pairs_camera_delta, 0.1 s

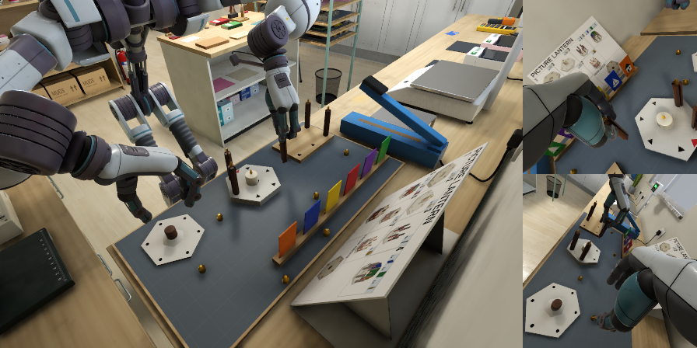R -187 59 553, 7 75 66, 82 -42 39, 62, tips 21 17 153, 30 99 155, 5 99 155. L 58 -115 791, 7 75 65, -39 -58 71, 8, tips 21 -42 152, 30 -73 154, 6 -67 154. Base. Camera 610, -7 -75 -66

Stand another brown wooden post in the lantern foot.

R: position x=+0 y=+0 z=+0 grip=+1 thumb thumb_x=+0 thumb_y=+0 thumb_z=+0 index index_x=+0 index_y=-1 index_z=+0 | L: position x=-23 y=+19 z=-20 rotation rx=-0.3 ry=+3.1 rz=+3.3 grip=-8 thumb thumb_x=+2 thumb_y=-16 thumb_z=-5 index index_x=+0 index_y=+14 index_z=-5 middle middle_x=+1 middle_y=+4 middle_z=-1 | base forward=+0 left=+0 turn_left=+0.0
